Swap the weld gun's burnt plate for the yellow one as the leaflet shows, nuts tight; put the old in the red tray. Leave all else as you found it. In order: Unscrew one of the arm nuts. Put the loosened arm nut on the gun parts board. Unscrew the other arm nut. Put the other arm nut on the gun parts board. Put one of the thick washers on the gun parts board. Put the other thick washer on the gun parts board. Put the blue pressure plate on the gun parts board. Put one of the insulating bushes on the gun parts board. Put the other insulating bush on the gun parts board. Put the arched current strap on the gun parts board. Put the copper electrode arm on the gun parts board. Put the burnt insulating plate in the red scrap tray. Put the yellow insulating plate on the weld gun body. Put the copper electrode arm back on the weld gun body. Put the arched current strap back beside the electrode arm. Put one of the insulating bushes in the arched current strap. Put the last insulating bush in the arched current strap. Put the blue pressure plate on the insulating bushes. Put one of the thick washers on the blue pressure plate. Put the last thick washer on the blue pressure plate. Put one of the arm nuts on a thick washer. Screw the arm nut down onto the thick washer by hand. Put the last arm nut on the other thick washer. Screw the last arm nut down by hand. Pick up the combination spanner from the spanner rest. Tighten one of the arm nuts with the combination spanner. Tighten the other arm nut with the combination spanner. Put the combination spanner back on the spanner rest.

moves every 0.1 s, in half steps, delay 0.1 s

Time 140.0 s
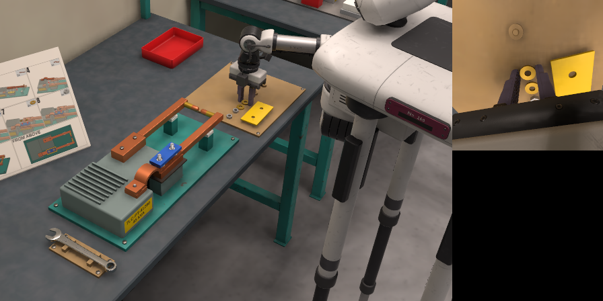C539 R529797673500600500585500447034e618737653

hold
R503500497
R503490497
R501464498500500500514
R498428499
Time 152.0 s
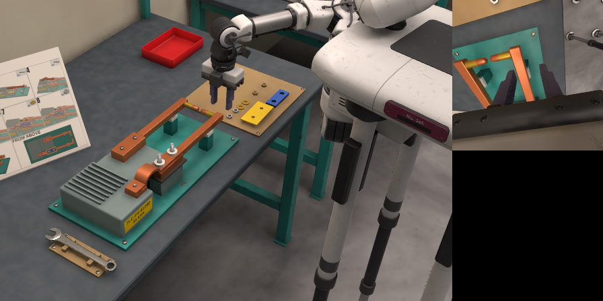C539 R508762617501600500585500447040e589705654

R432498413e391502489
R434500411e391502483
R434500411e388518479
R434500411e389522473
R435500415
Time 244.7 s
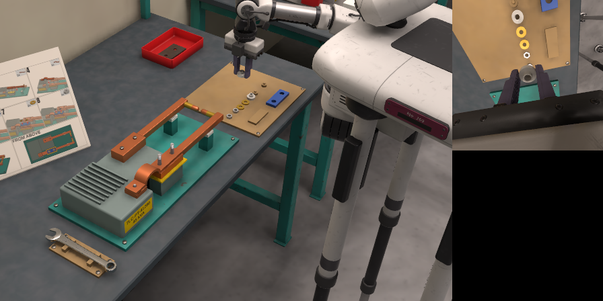C539 R523764659500600501585500447027e612717654

R443502398
R443500400
R443500400
R443500400
R443500400
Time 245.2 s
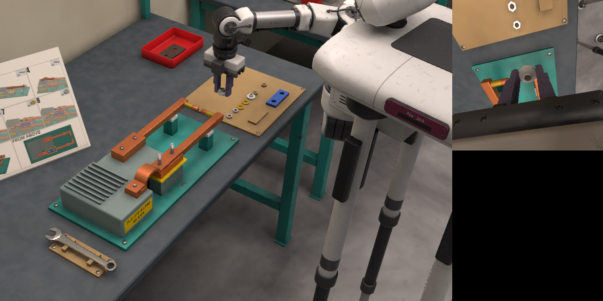C539 R509763634500600501585500447027e595712657

R443500398
R443500398498500500500
R443500400
R443500400
R443500400
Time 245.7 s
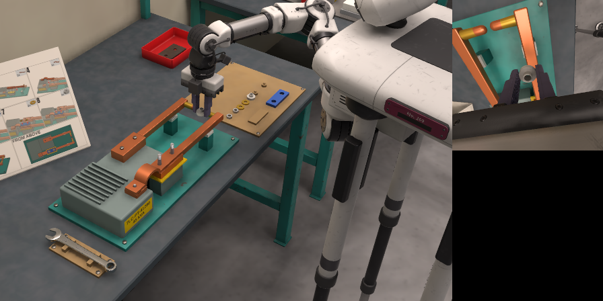C539 R494764608500600500585500447027e571707655

R443498400
R443500400
R443500400
R443500400
R447498406
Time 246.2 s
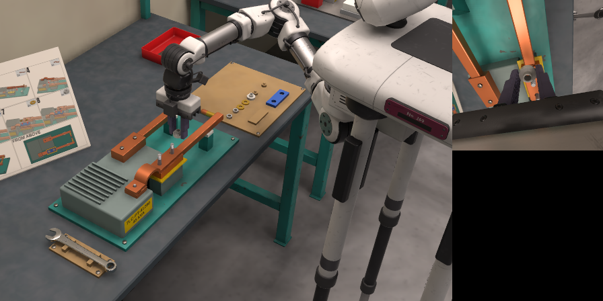C539 R479764582501600500585499447027e544704644

R458498426
R472500449
R486500475
hold
hold
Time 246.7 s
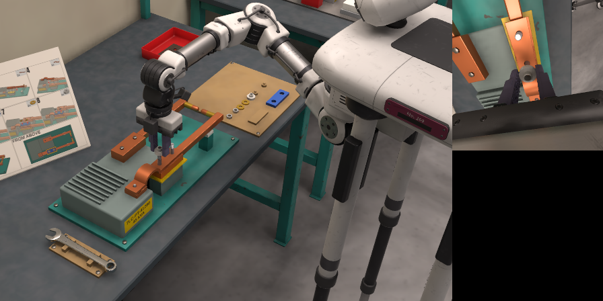C539 R470764566501600500585500447027e529703633

hold
hold
hold
R500502500
hold
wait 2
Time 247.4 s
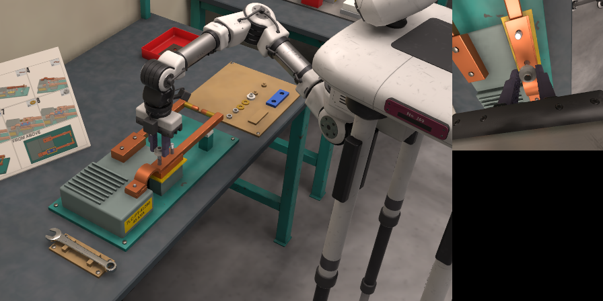C539 R470764566500600500585500447027e529703633

R499504502
R499508502
R499512502
R500514500
hold
hold
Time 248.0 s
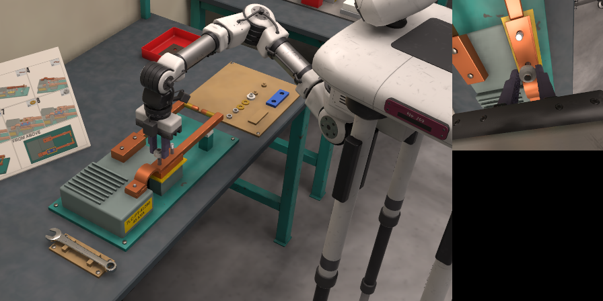C539 R470766566500600500585500447027e529704634

R500500500
hold
R500502500
R500508500
R502516500
R500526500
R500532500
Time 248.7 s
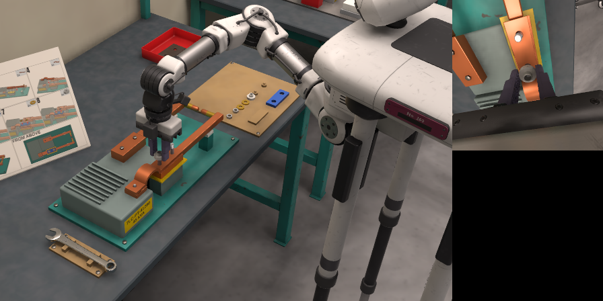C539 R470768566500600500585500447027e529705634

R500528500
R500520500
R500510500
hold
hold
